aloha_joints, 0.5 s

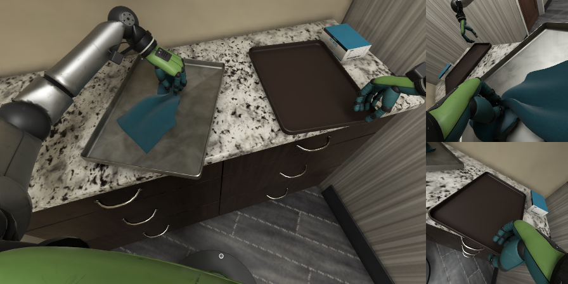R joints 71 54 -72 86 87 -62 6, 604 -266 64, -20 11 -97, 88 45 -13, 29, tips 15 25 124, 21 68 125, 4 69 125, -13 70 122, -28 71 109. L joints 51 45 -40 75 94 -87 -69, 569 281 26, 0 -2 -100, -5 100 -2, 0, tips 17 -36 125, 21 -51 126, 4 -48 124, -12 -45 121, -28 -49 110. Camera 117 19 518, 52 15 -84, 28 -96 0
[0.886, 0.779, -0.700, 1.316, 1.648, -1.518, -1.202, 0.00, 0.017, -0.036, 0.125, 0.021, -0.051, 0.126, 0.004, -0.048, 0.124, -0.012, -0.045, 0.121, -0.028, -0.049, 0.110, 1.247, 0.940, -1.253, 1.503, 1.518, -1.085, 0.105, 0.30, 0.015, 0.025, 0.124, 0.021, 0.068, 0.125, 0.004, 0.069, 0.125, -0.013, 0.070, 0.122, -0.028, 0.071, 0.109]

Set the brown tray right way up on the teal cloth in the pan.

[0.893, 0.776, -0.731, 1.349, 1.653, -1.489, -1.165, 0.00, 0.021, -0.077, 0.102, 0.018, -0.027, 0.114, 0.005, -0.040, 0.119, -0.012, -0.042, 0.119, -0.028, -0.050, 0.109, 1.241, 0.912, -1.252, 1.483, 1.548, -1.104, 0.018, 0.30, 0.015, 0.025, 0.124, 0.021, 0.068, 0.126, 0.004, 0.069, 0.125, -0.013, 0.069, 0.122, -0.028, 0.071, 0.109]
